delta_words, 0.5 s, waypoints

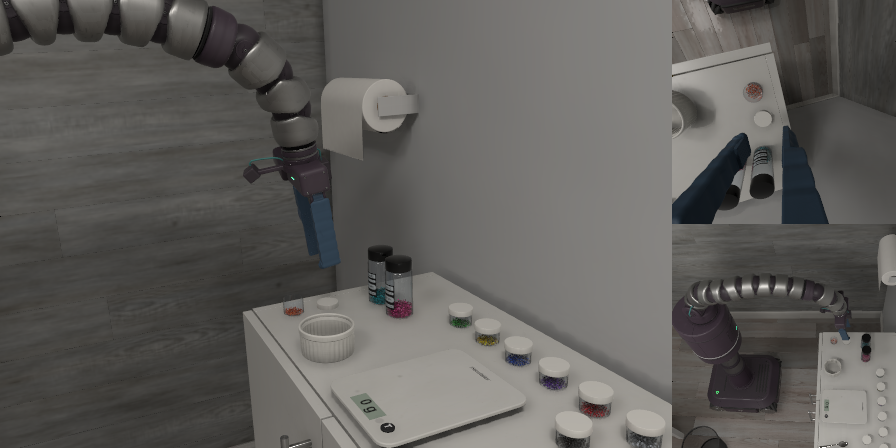R -51 354 1113, 11 98 18, -34 -13 93, 57. Camera 459, -1 27 96, 100 5 0

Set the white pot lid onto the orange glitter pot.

R right 9 down 18 near 10 tipright 1 close 4
